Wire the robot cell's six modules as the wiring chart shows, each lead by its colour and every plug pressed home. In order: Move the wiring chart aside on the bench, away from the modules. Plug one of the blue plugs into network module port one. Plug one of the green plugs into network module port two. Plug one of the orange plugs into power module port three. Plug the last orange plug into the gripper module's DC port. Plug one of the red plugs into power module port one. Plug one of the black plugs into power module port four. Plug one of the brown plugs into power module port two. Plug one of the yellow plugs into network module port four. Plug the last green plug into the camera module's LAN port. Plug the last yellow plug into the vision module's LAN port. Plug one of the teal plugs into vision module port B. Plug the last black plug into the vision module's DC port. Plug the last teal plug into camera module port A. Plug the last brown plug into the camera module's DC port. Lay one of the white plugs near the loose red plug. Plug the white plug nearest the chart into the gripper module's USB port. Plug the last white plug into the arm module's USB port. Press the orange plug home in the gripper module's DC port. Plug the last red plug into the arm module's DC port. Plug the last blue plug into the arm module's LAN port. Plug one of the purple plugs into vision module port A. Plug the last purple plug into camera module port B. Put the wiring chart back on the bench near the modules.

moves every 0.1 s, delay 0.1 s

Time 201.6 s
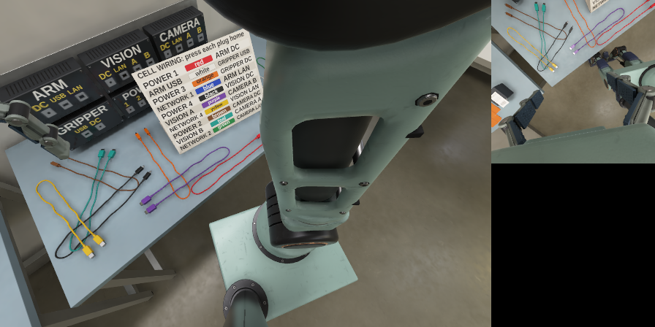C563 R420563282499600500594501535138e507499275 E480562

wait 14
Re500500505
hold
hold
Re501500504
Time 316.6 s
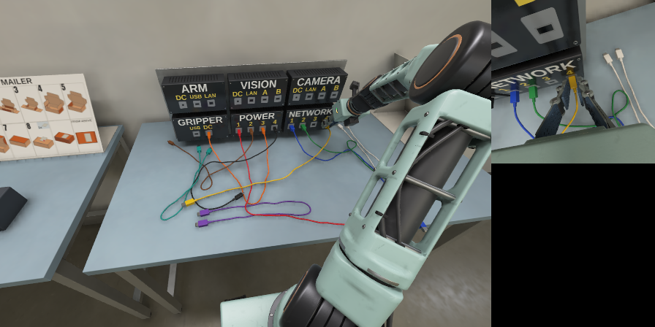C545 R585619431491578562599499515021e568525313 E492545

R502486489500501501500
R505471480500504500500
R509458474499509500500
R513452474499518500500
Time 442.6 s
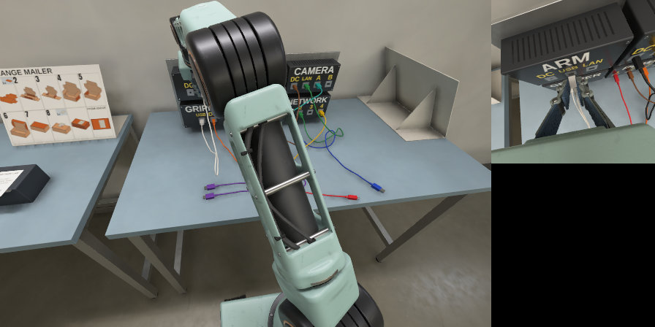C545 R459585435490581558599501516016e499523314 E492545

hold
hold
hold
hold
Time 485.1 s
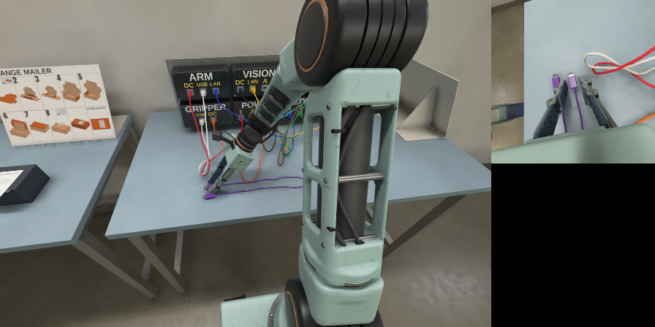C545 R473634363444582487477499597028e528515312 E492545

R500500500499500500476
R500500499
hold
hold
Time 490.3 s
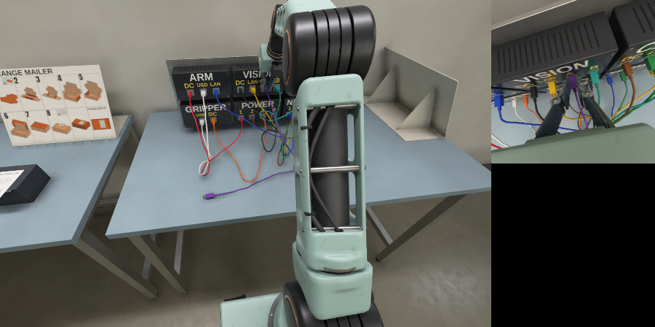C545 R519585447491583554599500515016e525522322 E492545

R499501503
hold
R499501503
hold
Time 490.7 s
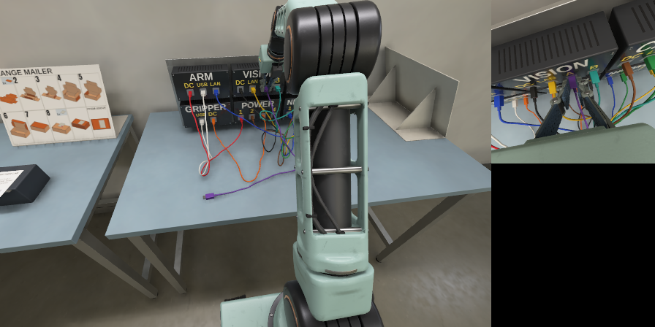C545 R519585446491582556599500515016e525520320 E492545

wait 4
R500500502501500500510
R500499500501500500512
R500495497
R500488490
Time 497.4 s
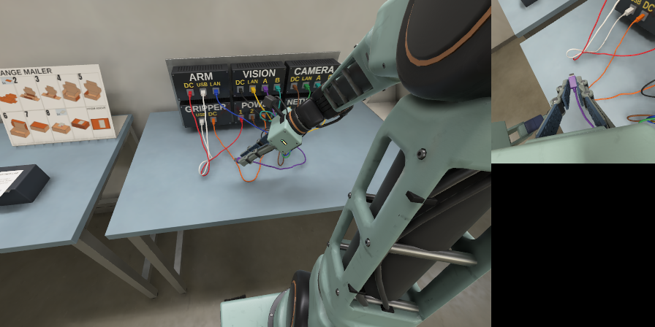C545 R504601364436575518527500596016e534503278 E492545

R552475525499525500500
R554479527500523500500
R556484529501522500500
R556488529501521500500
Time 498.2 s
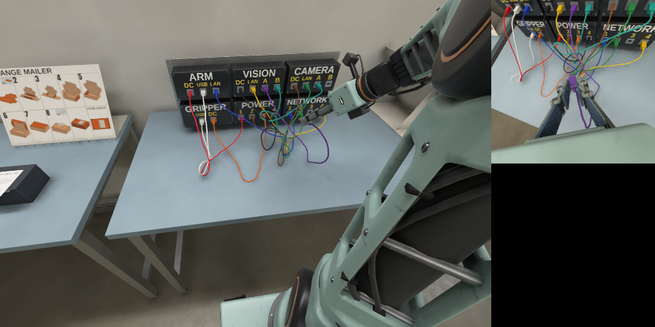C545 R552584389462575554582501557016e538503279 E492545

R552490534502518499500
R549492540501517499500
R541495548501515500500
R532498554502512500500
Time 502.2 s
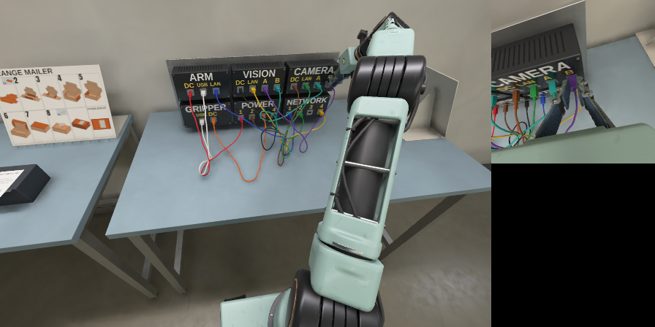C545 R587585456489575565599500517016e556536333 E492545

R499500503
hold
hold
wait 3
R500500502501500500510
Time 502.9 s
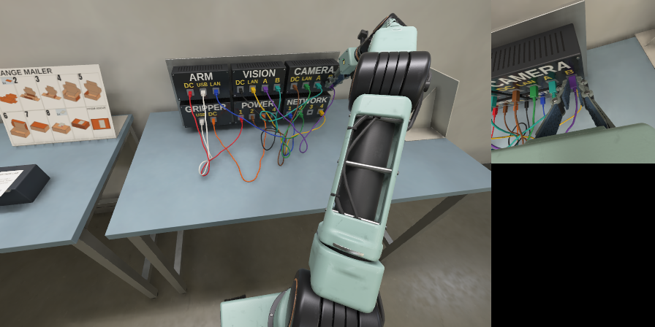C545 R587585456489574566599500516016e555535332 E492545

R500500501501500500512
R501499497
R501494493
R502483486
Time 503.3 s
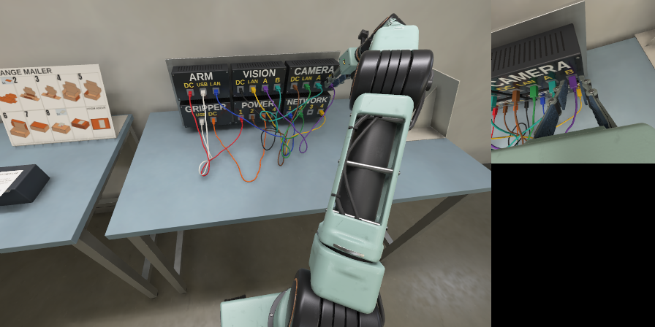C545 R587585455489574566599500516028e555534331 E492545

R503475477
R505474466
R506479461
R505486468
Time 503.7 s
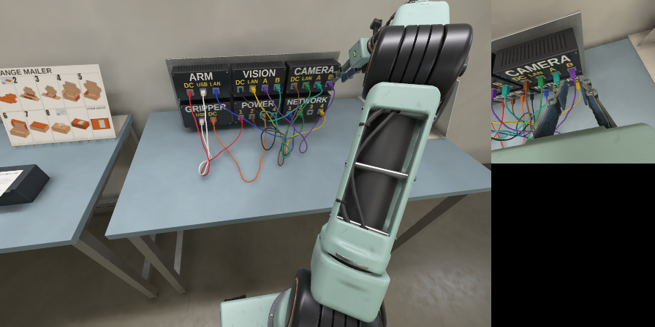C545 R589575443489573567599500516028e554525322 E492545

R503492478
R501497489
hold
hold
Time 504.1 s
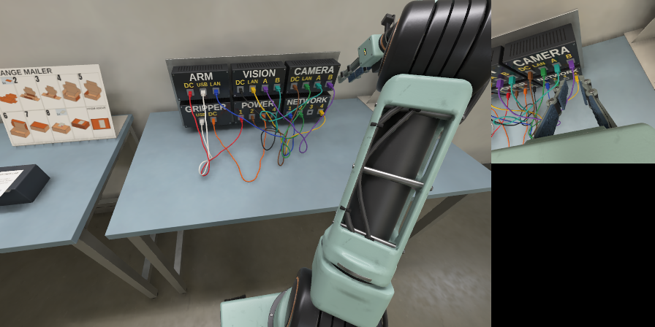C545 R590572435489573567599500516028e552519314 E492545

R500500500
hold
hold
hold
B502498500
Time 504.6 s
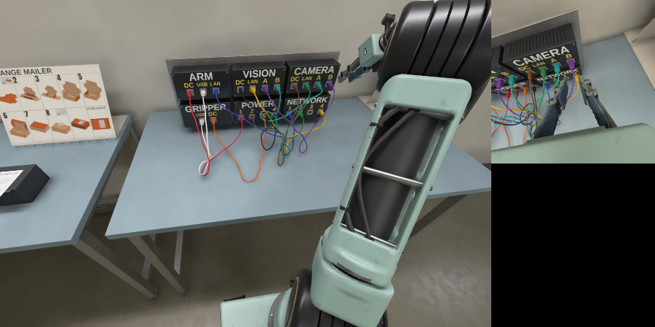C545 R590572435489574567599500516028e553519314 E492545

B505494500
B510489500
B515483500
B519477500
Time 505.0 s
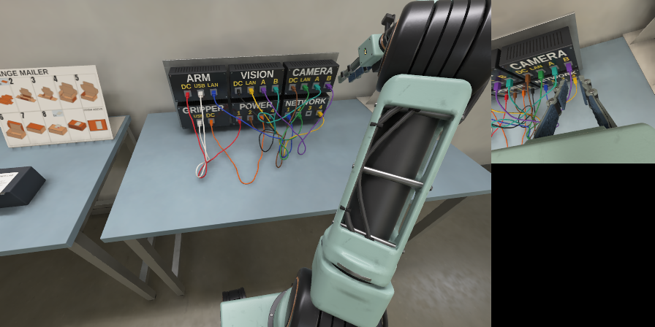C545 R590572435489574567599500516028e552519313 E492545

B522472500
B526469500
B528467500
B529465500
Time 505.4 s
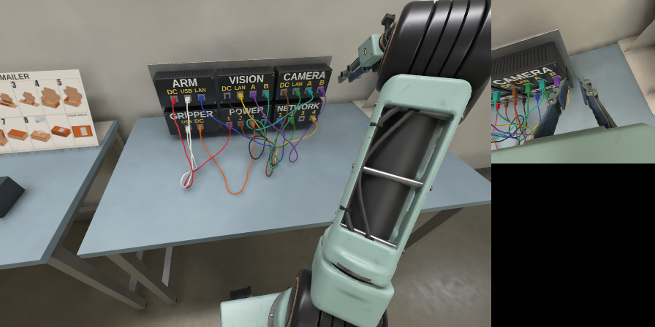C545 R590572435489574567599500516028e551519312 E492545

B529465500
B528467501
B527468501
B524471500
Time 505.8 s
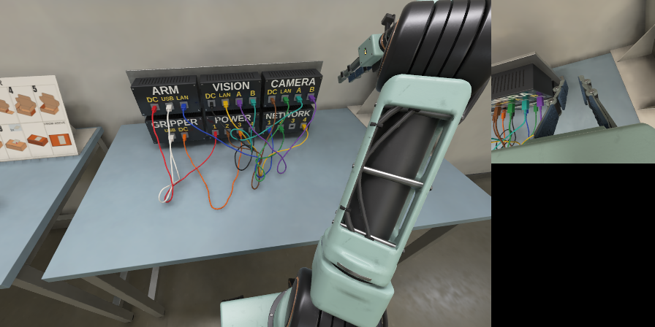C545 R590572435489574567599500516028e551519312 E492545

B520475500
B517480500
B513485500
B508491500
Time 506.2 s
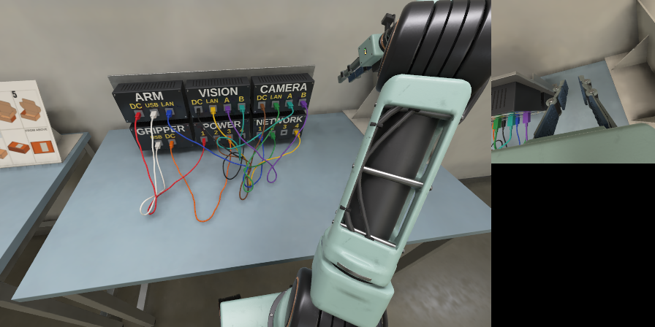C545 R590572435489574566599500516028e552519313 E492545

hold
hold
hold
R500498500
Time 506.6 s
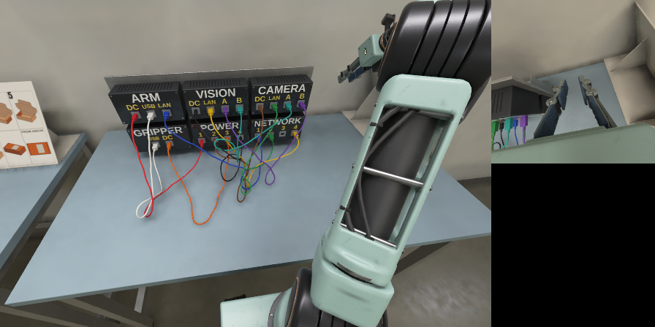C545 R590572435489574567599500516028e553519314 E492545

R500494500e500493500
R500487500e500486500
R500481500e500481500
R500477500e500480501
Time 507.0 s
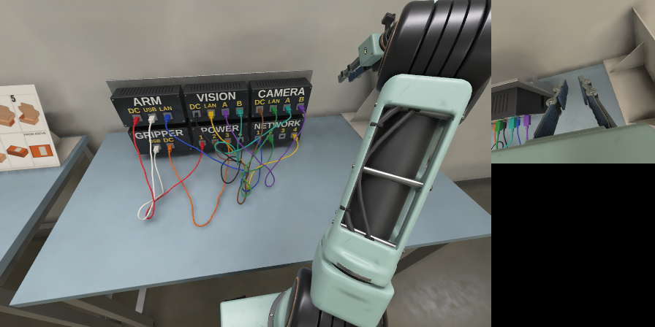C545 R590571435489574567599500516028e552520314 E492545

R500474500e500480500
R500478500e501481500
R500480500e501481500
R500482500e500481501
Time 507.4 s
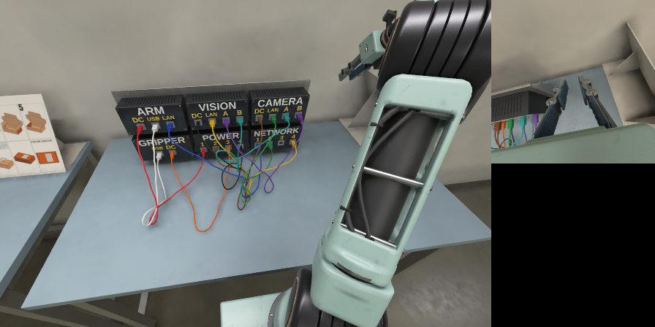C545 R590570435489574567599500516028e553520314 E492545

R500481500e500480501
R500481500e500480500
R501480500e500480500
R500481500e500480500
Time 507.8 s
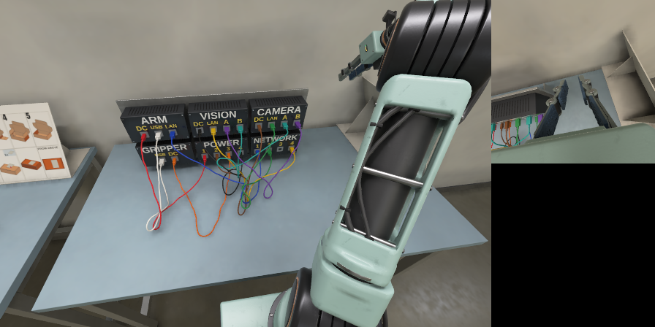C545 R590570435489574567599500516028e552520314 E492545

R500481500e500480500
R500481500e500480500
R500479500e500480500
R500482500e500481500
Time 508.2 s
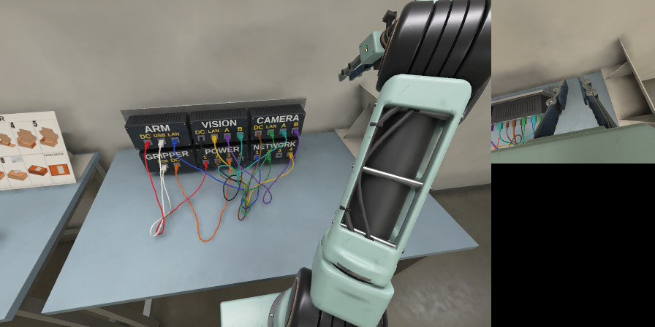C545 R590570435489574567599500516028e552520314 E492545

R500488500e500481500
R500495500e500489500
hold
hold
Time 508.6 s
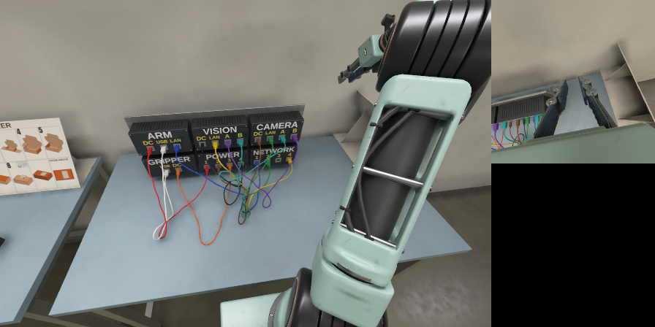C545 R590572435489574566599500516028e552519314 E492545

hold
hold
R513507502500500496503
R527516505499500491505
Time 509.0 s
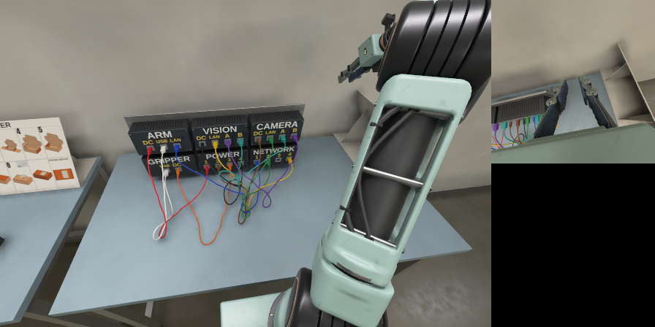C545 R591572435489574567599499516028e553519314 E492545

R541526507498501487500
R548530508498501484504
R552532508499501482500
R554533508499501481503
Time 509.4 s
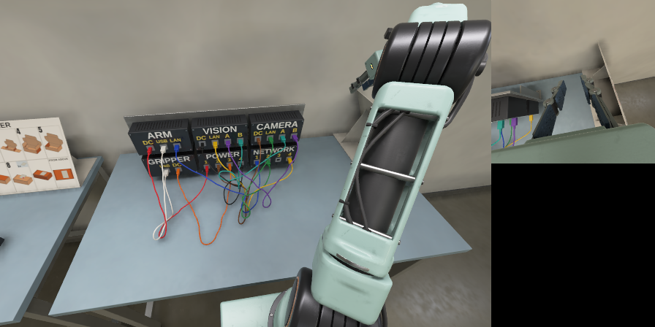C545 R609583438506576565597479516037e556524319 E492545

R552532508499502482500
R549530508499503483500
R539523506499502486500
R527515504500501490500
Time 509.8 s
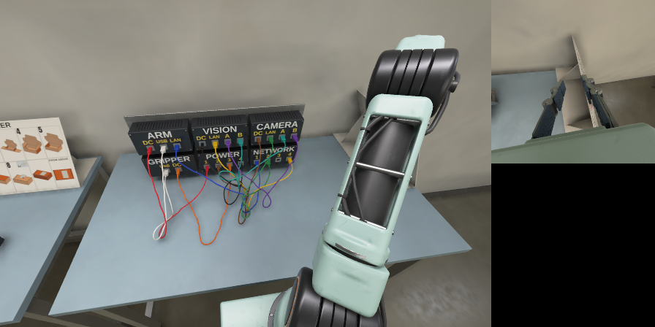C545 R631597442526573563589456514041e561533327 E492545

R514506501
R504502500500501498500
hold
hold
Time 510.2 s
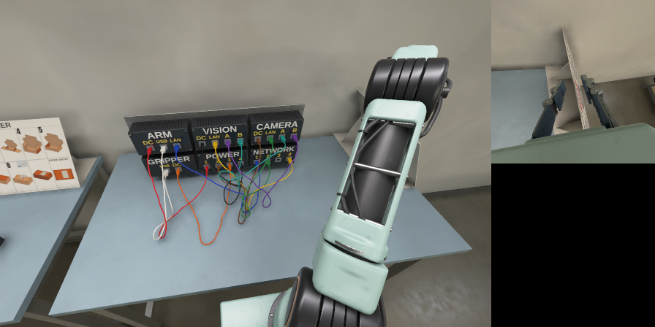C545 R636600443532571563586450513041e562537330 E492545

hold
hold
hold
R506511501
R512521501
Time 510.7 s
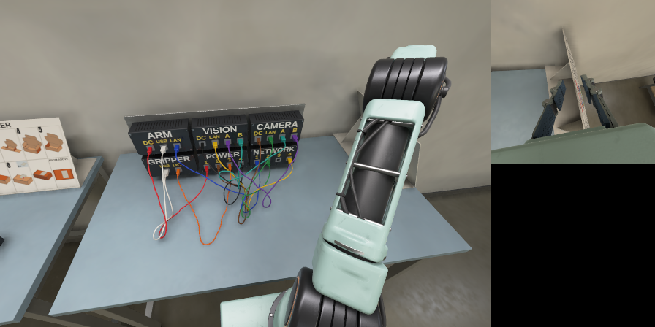C545 R636600443532571563586450513041e562537330 E492545

R515526502
R514524502
R513523501
R511520501
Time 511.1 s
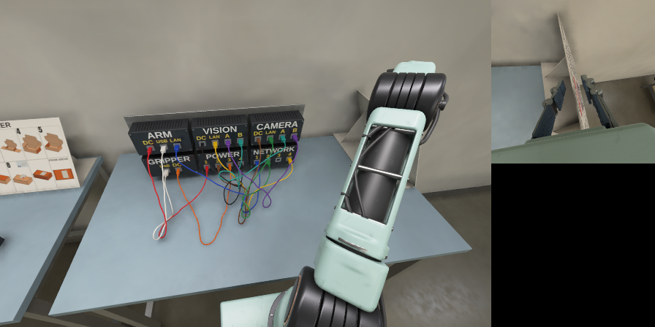C545 R642611444532571562586450513041e567543332 E492545

R507511501
hold
hold
R500500500500500500460
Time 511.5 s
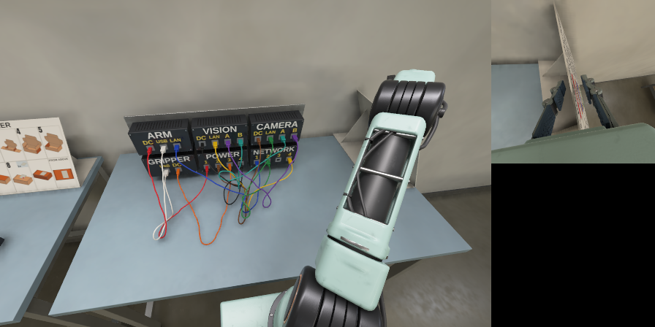C545 R645615445532571563586450513041e570547333 E492545

hold
hold
hold
hold
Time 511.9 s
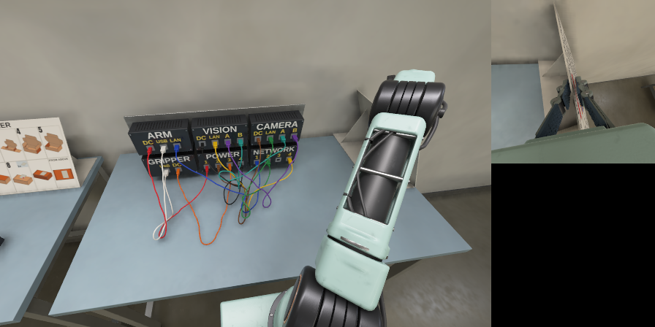C545 R645615445532571563586450513008e570547333 E492545

hold
hold
hold
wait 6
R500489500
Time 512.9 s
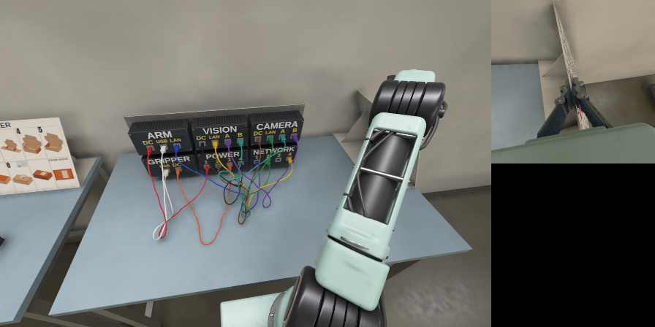C545 R645615445532571563586450513002e570547333 E492545

R497480499500501500500
R487478491500505499500
R476485482501509499500
R468492476500512499500
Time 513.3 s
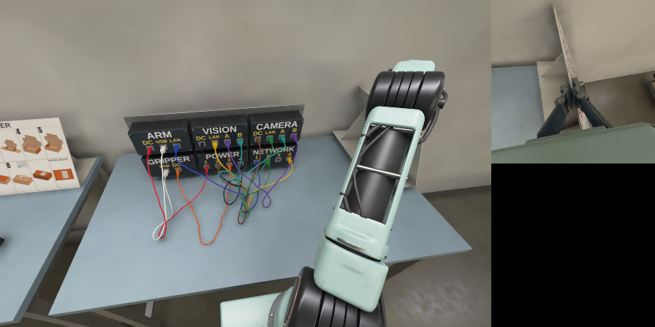C545 R641609442535571561586450509002e566542332 E492545

R466496473499513499500e446474498
R465499473499514499500
R466499473499514500500
R466498473499514500500
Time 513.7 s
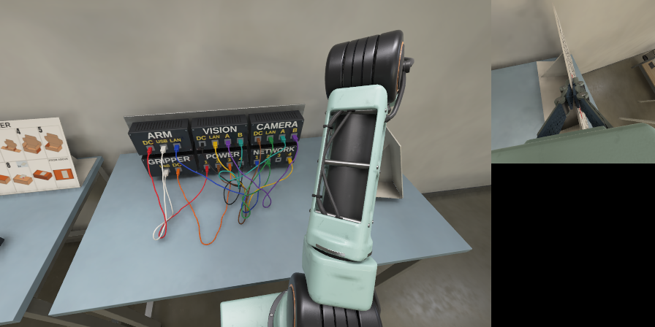C545 R627608430546571553586450491002e545530330 E492545

R466498473500514499500
R465499473500514499500
R466499473499513499500
R466499473499514499500
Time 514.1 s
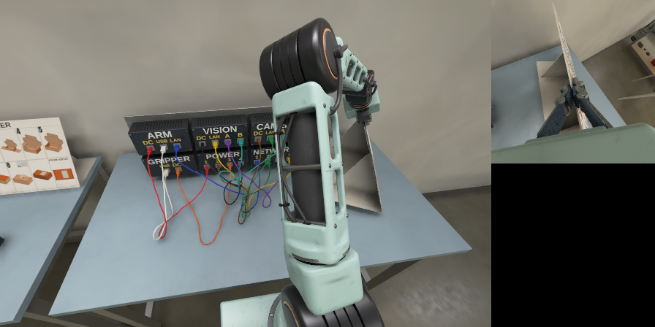C545 R611608418556571543583451474003e521528328 E492545

R466498473500514499500
R465498473500514499500e446517493
R466498473499514499500
R466499474499514499500
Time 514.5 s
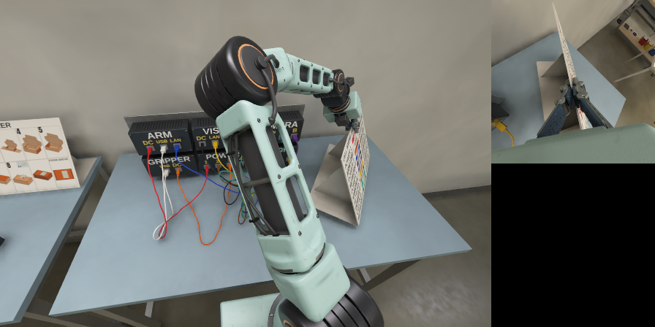C545 R596608406563571530576451457003e498532324 E492545

R466500474499513499500
R465499474500513499500
R465499473500514499500
R465500474499514499500
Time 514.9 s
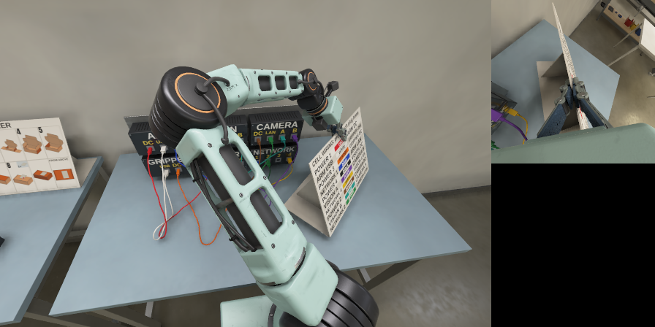C545 R581608394568572517566451442003e480540318 E492545

R465500474499514499500
R465499474499513499500e473521486
R464499473499513499500
R465500473499514499500
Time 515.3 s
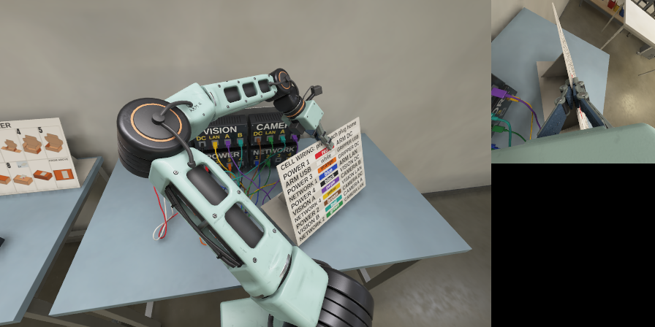C545 R566608383570572502552451430003e468547311 E492545

R465500473499514499500
R465500474499513499500
R465500474499513499500
R464499473499514499500
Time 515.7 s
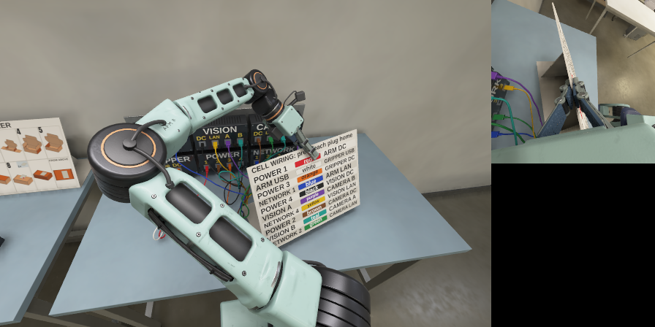C545 R550608371569571487537451421002e460553304 E492545

R464499474499514500500e488513488
R464501474499514500500
R466503477499512500500
R477510491498508500500
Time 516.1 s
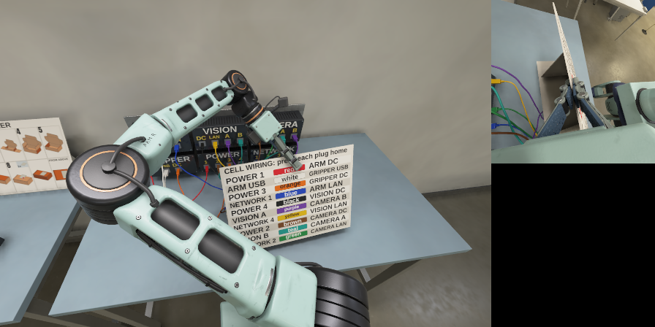C545 R535608360565571474518452414003e455558298 E492545

R487516507
R495513519
R496506524
R496501525
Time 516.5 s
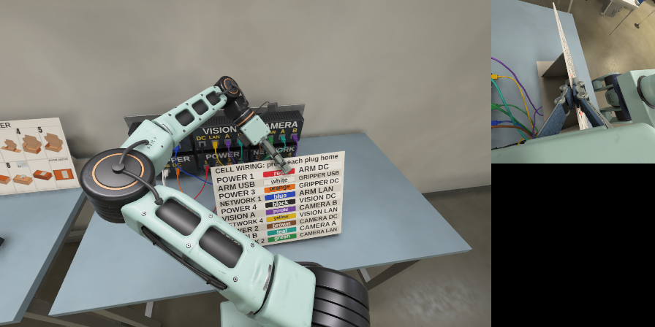C545 R530613363564570469514450414003e454563302 E492545

R497501524
R498505519
R499509511e502509509
R499506505
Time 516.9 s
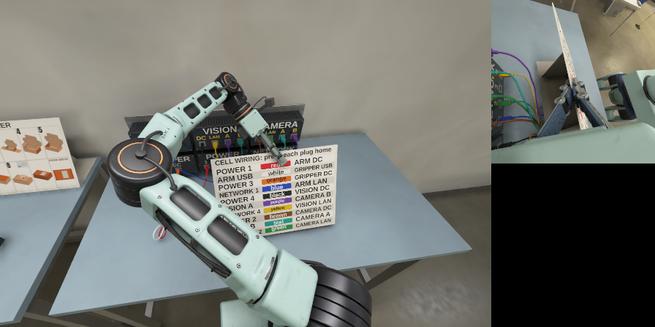C545 R529615372564571469515449415003e458564310 E492545

hold
R498502501
R498502501501501500500
hold
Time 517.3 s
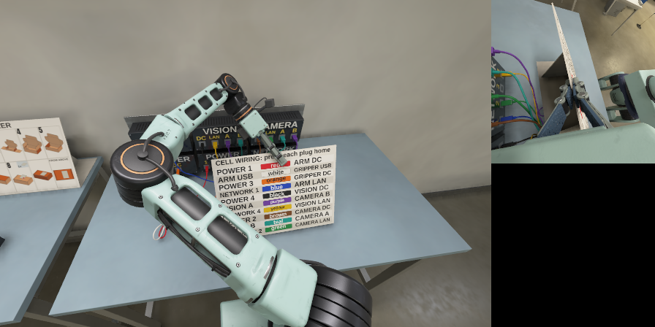C545 R529616373563571469515450415003e458566311 E492545

hold
hold
R499502501500500500516
hold
hold
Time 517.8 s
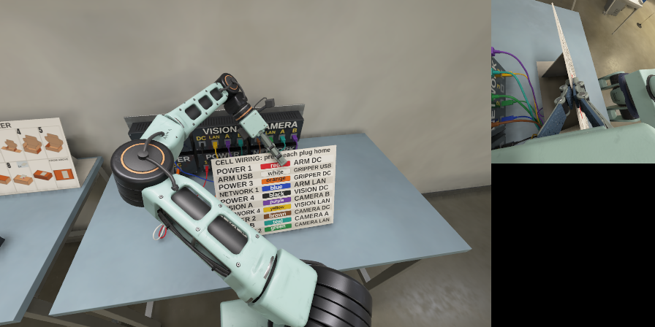C545 R529616373563571469515450415004e458566312 E492545

hold
hold
hold
R500499500500500499520
hold
